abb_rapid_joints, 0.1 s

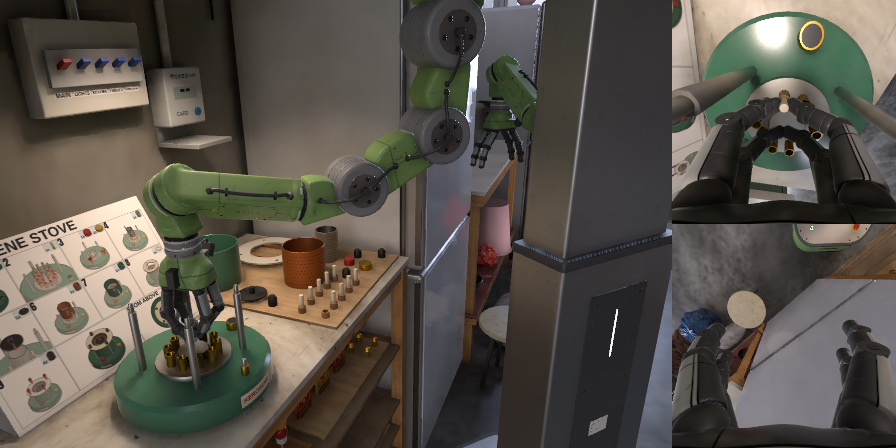R joints 14 -19 82 55 106 164 2, 465 -297 226, 0 0 -100, 0 100 0, 126, tips 18 -74 147, 18 74 147, -18 74 147, -18 -74 147. L joints 83 3 47 51 136 126 103, 136 662 94, 1 0 -100, -63 -77 -1, 3, tips 18 9 146, 18 -10 146, -18 -5 145, -18 5 145. Torso joints 763. Base. Camera -660 726 542, 87 -37 -33, -41 -91 -4
T_ROB_R: MoveAbsJ [14.3,-19.3,82.2,55.0,106.0,163.6,1.7], vmax, fine, tool0;
T_ROB_R: g_MoveTo 126.1;
T_ROB_R: Set_thumb [18.4,-73.8,146.7];
T_ROB_R: Set_index [18.4,73.6,146.7];
T_ROB_R: Set_middle [-18.4,73.6,146.7];
T_ROB_R: Set_ring [-18.4,-73.7,146.7];
T_ROB_L: MoveAbsJ [83.5,3.5,46.7,50.8,136.3,125.7,102.9], vmax, fine, tool0;
T_ROB_L: g_MoveTo 2.7;
T_ROB_L: Set_thumb [18.4,9.0,146.0];
T_ROB_L: Set_index [18.4,-9.7,145.7];
T_ROB_L: Set_middle [-18.4,-4.8,145.0];
T_ROB_L: Set_ring [-18.4,4.8,145.0];
Set_torso [763.5];
Set_base [0.0,0.0,0.0];

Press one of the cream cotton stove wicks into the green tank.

T_ROB_R: MoveAbsJ [14.0,-19.3,82.6,54.7,105.8,163.8,1.8], vmax, fine, tool0;
T_ROB_L: MoveAbsJ [83.3,3.9,45.1,50.5,137.0,123.9,104.2], vmax, fine, tool0;
T_ROB_L: g_MoveTo 0.0;
T_ROB_L: Set_thumb [18.4,-15.4,132.3];
T_ROB_L: Set_index [18.4,23.7,125.5];
T_ROB_L: Set_middle [-18.4,25.4,124.7];
T_ROB_L: Set_ring [-18.4,-25.4,124.7];
Set_base [0.0,0.2,0.0];
